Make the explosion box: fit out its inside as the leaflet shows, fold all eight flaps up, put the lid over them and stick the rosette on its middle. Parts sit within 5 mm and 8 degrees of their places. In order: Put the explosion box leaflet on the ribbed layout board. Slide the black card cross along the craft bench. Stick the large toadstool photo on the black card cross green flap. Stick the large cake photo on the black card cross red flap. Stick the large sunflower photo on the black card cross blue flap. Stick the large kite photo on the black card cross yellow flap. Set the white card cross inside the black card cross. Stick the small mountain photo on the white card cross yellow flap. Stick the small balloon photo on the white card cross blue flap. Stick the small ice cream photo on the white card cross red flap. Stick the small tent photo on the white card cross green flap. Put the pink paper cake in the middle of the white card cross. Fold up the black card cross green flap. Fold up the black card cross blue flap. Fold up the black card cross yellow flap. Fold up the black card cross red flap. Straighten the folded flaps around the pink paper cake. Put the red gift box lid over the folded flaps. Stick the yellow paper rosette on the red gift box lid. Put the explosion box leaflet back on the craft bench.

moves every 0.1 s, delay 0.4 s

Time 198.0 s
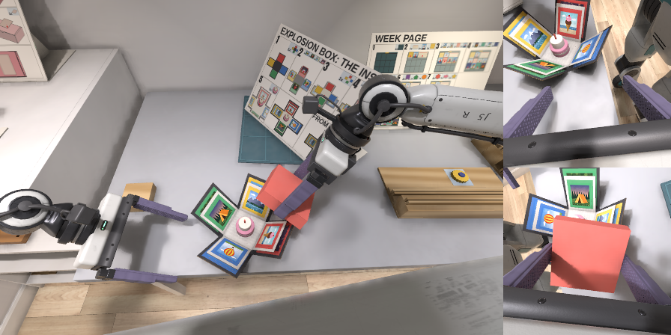C554 R521613308456589485537533587112e618545287 L461628286573568505507500400123e369539239 E490554

hold
hold
L500500500
R501501500 L501500500
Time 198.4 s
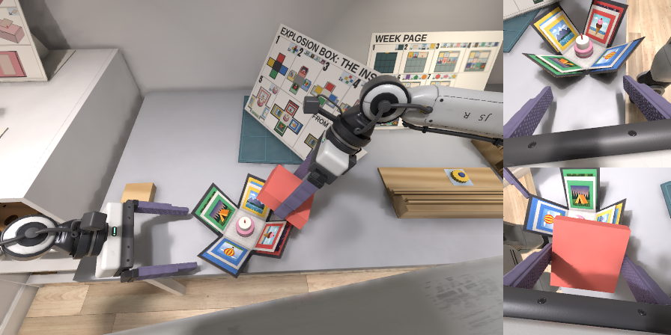C554 R521613308456588485537533587112e618545287 L465629291573564523531500405123e369541237 E490554

R502508501 L503501500
R503516501 L505501500
R502518501500499500500 L507500501
R501515501 L509500502
R500511500 L508500502
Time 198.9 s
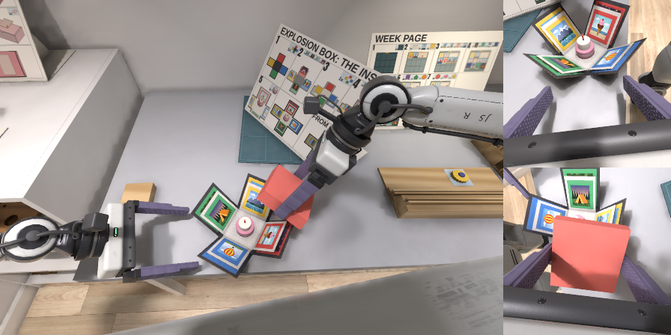C554 R521613308456588485537533587112e618545287 L466629291573564524531500405123e369540238 E490554

R500508500 L507500502
R496503499 L507500502
R491499497e495497506 L507500501500500500488
R486495495 L506500502
